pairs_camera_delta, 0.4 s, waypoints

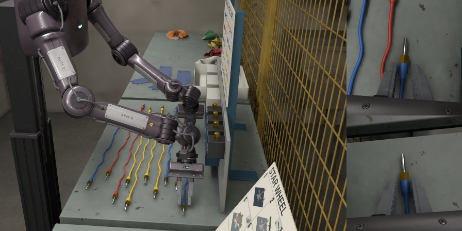R 35 271 1222, -6 99 -14, -100 -5 6, 21. L 76 33 1742, 2 54 84, 100 4 -5, 21. Base. Camera 771, 2 -91 -42

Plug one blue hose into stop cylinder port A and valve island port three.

R: position x=-1 y=+5 z=+2 rotation rx=-0.1 ry=+0.1 rz=-0.3 grip=-21 | L: position x=-1 y=+4 z=+3 rotation rx=-0.1 ry=+0.2 rz=-0.1 grip=-21 | base forward=+0 left=+0 turn_left=+0.0
